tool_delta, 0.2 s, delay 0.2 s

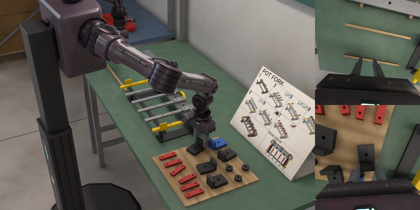R 157 1054 1318, 0 100 -1, -67 1 75, 40. L -223 935 2001, 0 100 0, 51 0 -86, 31. Base. Camera 1084, -1 55 84, 100 3 0

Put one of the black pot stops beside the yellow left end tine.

R500502493500500498462 L500500500 B500500500
